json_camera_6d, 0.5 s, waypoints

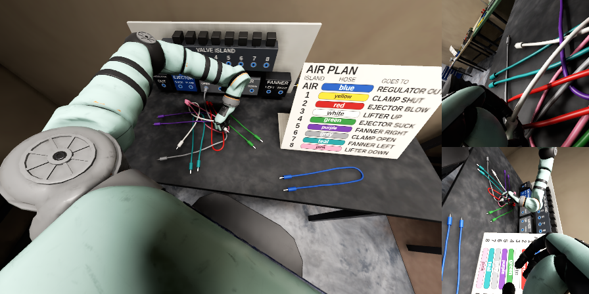R 407 44 233, 28 24 93, -72 -59 37, 13, tips 14 22 90, 14 58 91, 5 36 62. L 13 -74 628, 18 58 79, 69 -65 32, 0, tips 15 -35 91, 16 -41 92, 5 -34 58. Base. Head 30 56. Camera 535, -5 -49 -87
{"right": {"position": [0.407, 0.044, 0.233], "rotation": [-0.637, 0.771, -0.002, -0.716, -0.591, 0.371], "gripper": 0.013, "thumb": [0.014, 0.022, 0.090], "index": [0.014, 0.058, 0.091], "middle": [0.005, 0.036, 0.062]}, "left": {"position": [0.013, -0.074, 0.628], "rotation": [-0.704, -0.487, 0.517, 0.687, -0.651, 0.324], "gripper": 0.000, "thumb": [0.015, -0.035, 0.091], "index": [0.016, -0.041, 0.092], "middle": [0.005, -0.034, 0.058]}, "base": [0.000, 0.000, 0.000], "head": [0.522, 0.977]}

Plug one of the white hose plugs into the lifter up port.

{"right": {"position": [0.407, 0.044, 0.233], "rotation": [-0.638, 0.770, -0.002, -0.716, -0.592, 0.370], "gripper": 0.013, "thumb": [0.014, 0.022, 0.090], "index": [0.014, 0.058, 0.091], "middle": [0.006, 0.036, 0.062]}, "left": {"position": [0.015, -0.078, 0.622], "rotation": [-0.743, -0.428, 0.515, 0.637, -0.688, 0.347], "gripper": 0.000, "thumb": [0.017, -0.050, 0.079], "index": [0.019, -0.027, 0.080], "middle": [0.006, -0.034, 0.062]}, "base": [0.000, 0.000, 0.000], "head": [0.522, 0.977]}
